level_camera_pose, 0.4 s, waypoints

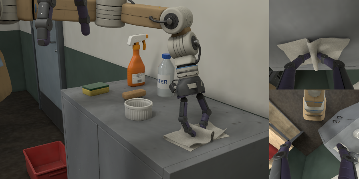R -108 41 473, 0 100 0, 23 0 97, 126, tips 0 -74 146, 0 74 147. L 172 332 724, 17 95 -26, 84 0 55, 17, tips 0 16 146, 0 -18 147. Camera 349, 0 28 96, 100 0 0
R473510368500600500523500597126t500500500i500500500 L543583431517595474584500555017t500500500i500500500

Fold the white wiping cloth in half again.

L543584431517595474584500555000t500491500i500508500
